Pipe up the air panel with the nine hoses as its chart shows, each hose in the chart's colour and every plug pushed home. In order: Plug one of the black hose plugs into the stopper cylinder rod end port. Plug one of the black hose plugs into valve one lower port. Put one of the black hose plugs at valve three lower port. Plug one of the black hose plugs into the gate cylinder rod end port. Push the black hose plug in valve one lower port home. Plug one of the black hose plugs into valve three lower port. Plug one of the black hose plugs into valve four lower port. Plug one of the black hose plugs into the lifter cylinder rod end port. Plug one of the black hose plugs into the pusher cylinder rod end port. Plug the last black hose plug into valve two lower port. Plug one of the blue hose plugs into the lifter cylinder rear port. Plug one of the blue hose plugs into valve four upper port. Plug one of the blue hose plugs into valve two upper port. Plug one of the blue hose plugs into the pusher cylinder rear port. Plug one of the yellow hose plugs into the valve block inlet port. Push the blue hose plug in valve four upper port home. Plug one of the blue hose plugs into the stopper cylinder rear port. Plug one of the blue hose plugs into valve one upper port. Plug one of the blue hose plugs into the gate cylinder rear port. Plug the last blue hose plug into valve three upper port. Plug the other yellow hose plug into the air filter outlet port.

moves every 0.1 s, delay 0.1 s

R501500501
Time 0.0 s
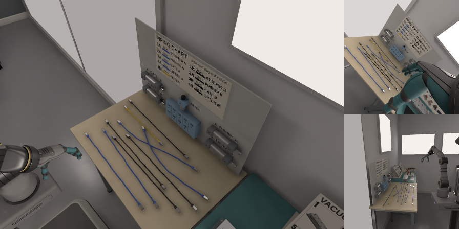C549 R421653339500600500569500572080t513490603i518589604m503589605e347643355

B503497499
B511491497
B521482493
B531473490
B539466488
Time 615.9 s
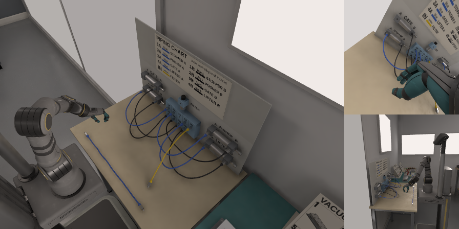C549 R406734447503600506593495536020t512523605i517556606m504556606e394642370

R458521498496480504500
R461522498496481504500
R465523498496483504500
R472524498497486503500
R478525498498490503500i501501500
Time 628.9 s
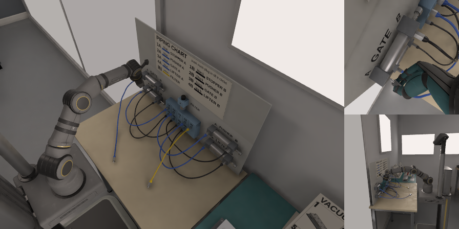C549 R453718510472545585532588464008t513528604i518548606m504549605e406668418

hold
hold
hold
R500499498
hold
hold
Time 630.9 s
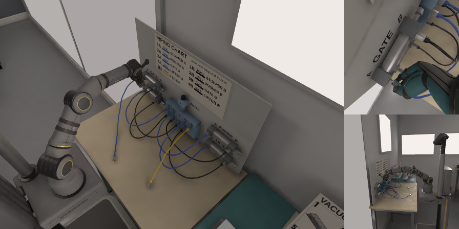C549 R453718511472545585532588464008t513527604i519548606m503549604e407669418

Ri498491497
hold
hold
hold
hold
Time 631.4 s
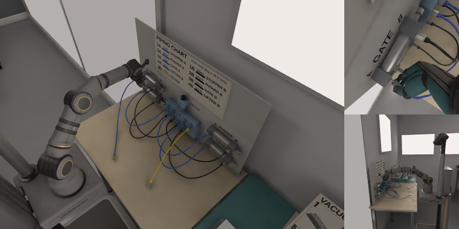C549 R453718511472545585532588464008t513528604i518549606m503549605e407669418

hold
Rt501515494i499490496m500493496
hold
Rt501515495
R502499500m501494498
Ri499491497m501495498
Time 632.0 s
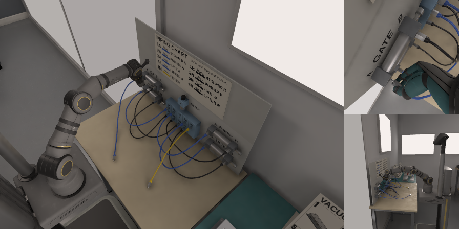C549 R453718511472545585532588464008t513527604i518548606m503548604e407669418

R503499500
R502499500
R502499500
R502499500
R502499500
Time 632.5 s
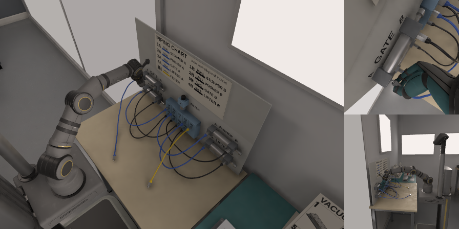C549 R454718511472545585532588464008t513528604i518549606m503549605e408670419

Rm500493497
hold
hold
hold
hold
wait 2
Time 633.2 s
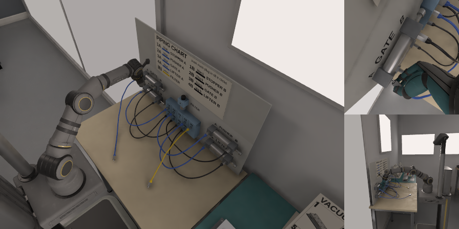C549 R454718512472545585532588464008t512528604i518549606m503549605e408670419

hold
R502500500t501514496m501494497
R502499500
R502499499t501513496
hold
R502498498
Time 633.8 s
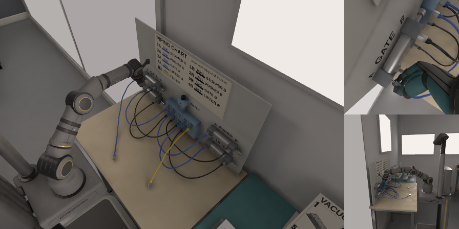C549 R454718512472545585532588464008t512528604i518549606m503549605e408670419

Ri499491497
R503498498
R503498498
R503498498
R503497498
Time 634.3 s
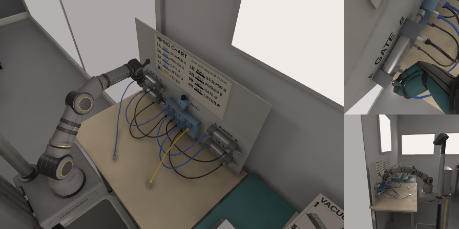C549 R454717511472545585532588464008t512528604i518549606m503549604e408670419

R503497498500500500500
hold
R503498499
hold
hold
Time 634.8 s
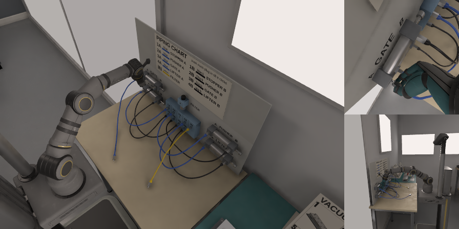C549 R454717511472546584532587464008t512528604i517549606m503549604e408670419

hold
hold
hold
hold
R503498499t502512496
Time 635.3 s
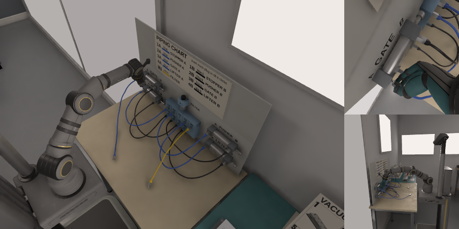C549 R454717511472546584532587464009t511528604i517549606m503549604e408670419

Rt502511496i500491497m501494498
R503498498m501495498
hold
R504498499i499492497
R504498499t503510497
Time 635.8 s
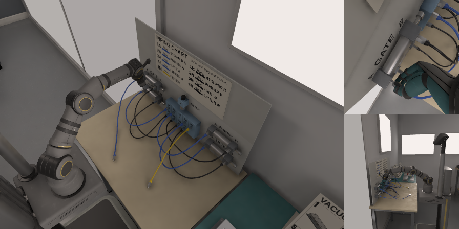C549 R455717511472546584532587463009t511528604i518549606m504550605e408670419

hold
R504498499
hold
hold
hold
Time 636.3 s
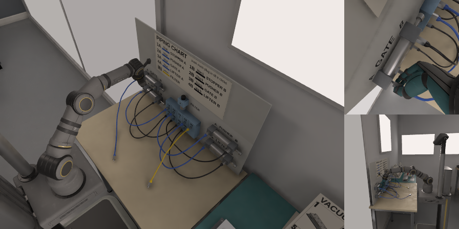C549 R455717511472546584532587464009t512527604i517549606m504549604e409670419

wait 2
R503499500t504518493i500487495m500493497
Rt505528487i499480491m500489495
R504498501t506530485i499479490
R505498502i498479490m501488494
hold
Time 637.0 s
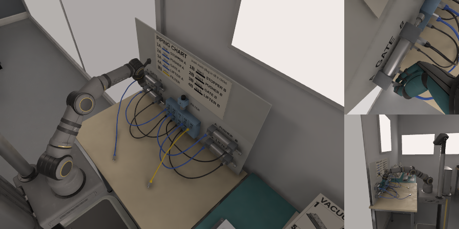C549 R455717511472546584532587464008t511528604i518549606m503549604e409671419

R505499502i499478490
hold
hold
hold
hold
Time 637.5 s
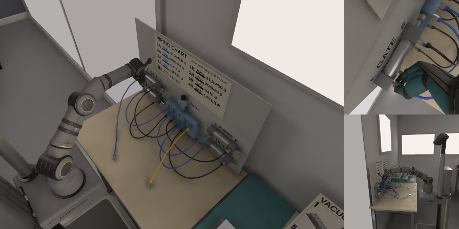C549 R456717511471546584532587463007t511529603i518549606m505549604e410672419

R505499502t507531483i498477488m499486493
R506499503t508532483i498476488
R506499504
R506499504t509532482m504489495
R506500504
R506499503
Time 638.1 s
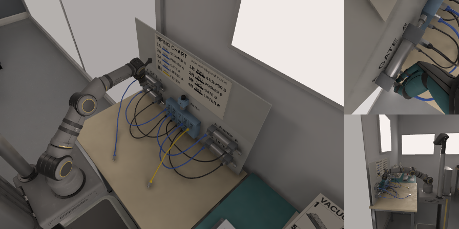C549 R457717512471546584532587463007t511529604i517549606m500548604e411673420

R506500503m502487493
hold
hold
hold
R504500502
R503500500
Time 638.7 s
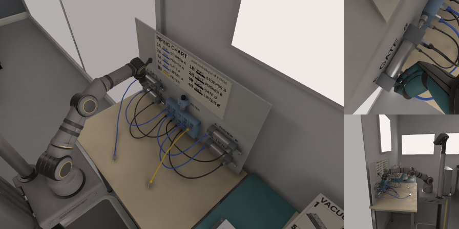C549 R457717512471546584532587463007t511529603i517549606m503549604e412674420

R502500499
R501500498
R500500498
R500500497
R500500497
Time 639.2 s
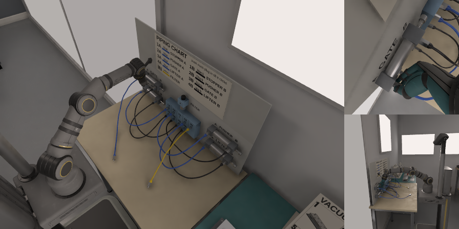C549 R457717512472545585532588464007t513529604i517549606m503549604e410672419

hold
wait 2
Rt504525489i499482492m501491496
R502499498t501509497i500494498m500497499
R502498496t500499500i500501500m500501500
R502497493t500499500i500501500m500501500
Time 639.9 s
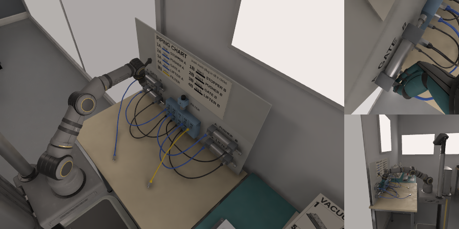C549 R457717512472545585532587464010t513527604i518549606m503549605e410672419

R502495490t501499500i500502500m500502500
R502495490t500499500i500502500m500502500
R501497492t500496500i500507500m500505500
Rt500497500i500506499
Ri500504499
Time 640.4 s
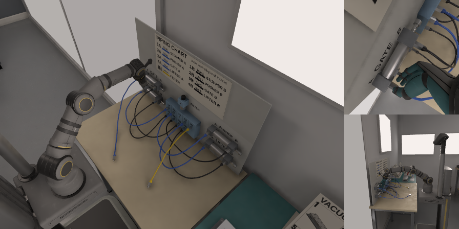C549 R457715508472545585532588464018t513524604i518555606m503554605e409669417

hold
Rm501501501
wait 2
R500498497
R500497494i500499500
R499495489e492490496
R498493483499501500500
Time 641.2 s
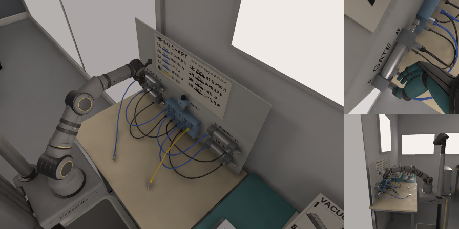C549 R457715507472545585532587464020t513523604i518556605m504556606e408667416

R495490477496502500500
R494487472493503500500
R491486469488505500500
R490486467485507500500
R489485467482509499500
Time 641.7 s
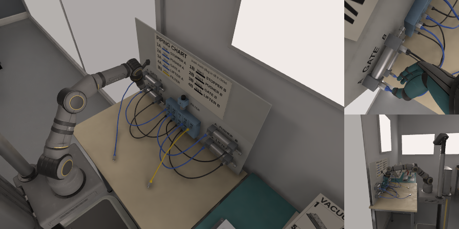C549 R455712499475551582531585457020t513523604i518555605m504556606e403661413

R489485466481509499500
R489485466480510499500
R489487465480510500500
R488491465481510500500
R488496464481509500500
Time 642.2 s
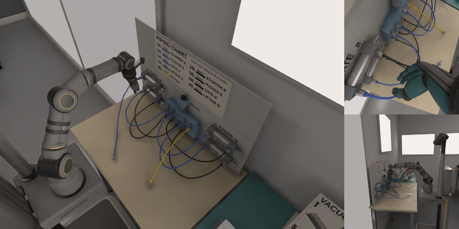C549 R451707485485570570525571434020t513523604i518555605m504556606e397657410

R487504464481509499500
R487510463480509499500
R486515461480509499500
R487517460480510500500
R487518460480510500500
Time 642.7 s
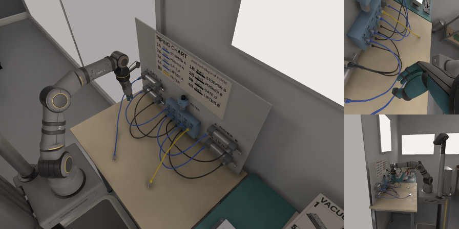C549 R445709468494587549515549414020t513523604i518555605m504556606e391654407

R487518460480510500500
R487519460480510499500
R487519460480510499500
R487519460480510500500
R487518462481510500500
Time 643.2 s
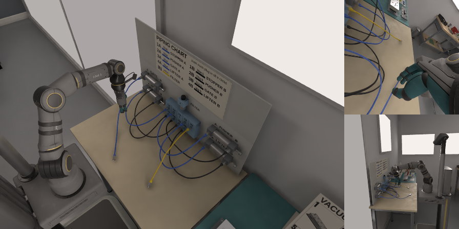C549 R441716453500596527504527404020t513523604i518555605m504556606e388653406

R489517465484512500500
R490516469487514500500
R493515474492518500500
R494514479495520501500
R495512482498522501500
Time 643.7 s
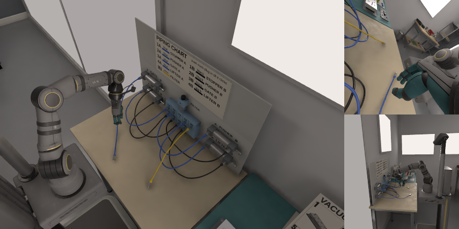C549 R436723439503600506486506401020t513523604i518555605m504556606e386653407

R496512483499523500500
R497512483499523500500
R497512483499523500500
R496512483500523500500e501501500
R496512483500523500500
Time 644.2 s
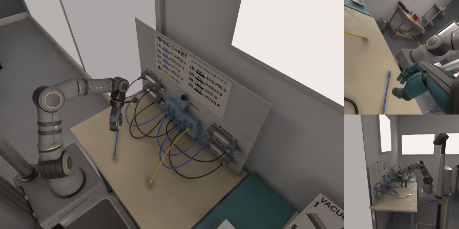C549 R434729432504600503456504410020t513523604i518555605m504556606e388653407

R496512484500523500500
R496511484500523500500
R496511484500523500500
R496511483500523500500e500499500
R496511484500523500500
